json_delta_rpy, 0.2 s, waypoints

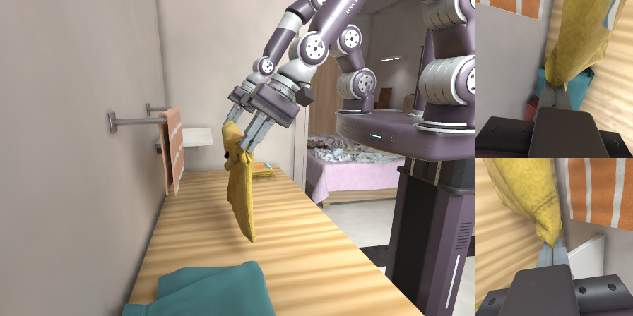R 542 -153 1096, 57 4 -82, 82 0 57, 5. L 541 192 1097, 57 0 -82, -82 -1 -57, 6. Base. Camera 636 711 1212, -13 -96 -26, -99 15 -3

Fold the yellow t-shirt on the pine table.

{"right": {"position": {"x": 0.4, "y": -5.7, "z": -0.1}, "rotation": {"roll": -0.7, "pitch": -0.1, "yaw": 0.0}, "grip": 0.00}, "left": {"position": {"x": 0.0, "y": 5.6, "z": 0.9}, "rotation": {"roll": 0.1, "pitch": -0.1, "yaw": 0.1}, "grip": 0.05}, "base": {"forward": 0.0, "left": -0.2, "turn_left": 0.0}}
